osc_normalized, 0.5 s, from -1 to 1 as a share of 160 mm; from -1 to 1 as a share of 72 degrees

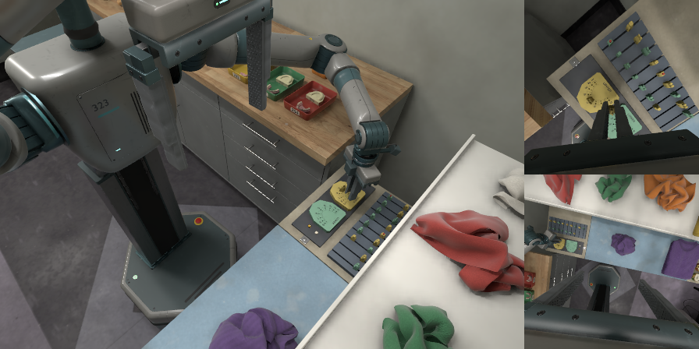R 520 -54 650, 0 0 -100, 0 -100 0, 128. L 577 399 80, 0 0 -100, 84 -55 0, 14. Base. Camera 750 -243 914, -41 48 -77, 76 65 0

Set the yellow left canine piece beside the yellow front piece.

[0.001, -0.002, 0.000, 0.000, 0.000, 0.000, -1.00, -0.097, 0.212, -0.121, 0.002, 0.002, -0.079, 0.86, 0.000, 0.000, 0.000]
